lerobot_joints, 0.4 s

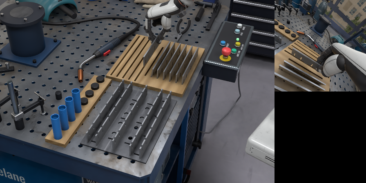R joints 11 26 94 31 34 -67, 750 -47 114, 6 2 -100, 95 29 6, 0, tips 22 56 176, 34 77 178, 10 76 178, -14 60 80, -31 59 73. Torso joints 542. Base. Camera -189 1246 1129, 49 -60 -63, -78 -63 0
{"j1.pos": 11.4, "j2.pos": 25.6, "j3.pos": 94.4, "j4.pos": 31.1, "j5.pos": 33.5, "j6.pos": -66.9, "grip.pos": 0, "thumb_x.pos": 21.9, "thumb_y.pos": 56.2, "thumb_z.pos": 176.2, "index_x.pos": 33.5, "index_y.pos": 76.6, "index_z.pos": 177.7, "middle_x.pos": 10.3, "middle_y.pos": 76.1, "middle_z.pos": 177.5, "ring_x.pos": -14.4, "ring_y.pos": 59.9, "ring_z.pos": 80.0, "little_x.pos": -30.9, "little_y.pos": 59.4, "little_z.pos": 72.5, "t1.pos": 542.3, "forward.pos": 0.0, "left.pos": 0.0, "turn_left.pos": 0.0}

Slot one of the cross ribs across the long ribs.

{"j1.pos": 6.8, "j2.pos": 19.9, "j3.pos": 96.1, "j4.pos": 25.2, "j5.pos": 37.6, "j6.pos": -61.8, "grip.pos": 0, "thumb_x.pos": 24.4, "thumb_y.pos": 85.4, "thumb_z.pos": 163.5, "index_x.pos": 30.4, "index_y.pos": 62.7, "index_z.pos": 171.9, "middle_x.pos": 7.7, "middle_y.pos": 62.2, "middle_z.pos": 170.4, "ring_x.pos": -14.7, "ring_y.pos": 60.3, "ring_z.pos": 79.6, "little_x.pos": -30.1, "little_y.pos": 59.0, "little_z.pos": 73.2, "t1.pos": 542.3, "forward.pos": -0.2, "left.pos": -0.1, "turn_left.pos": 0.0}
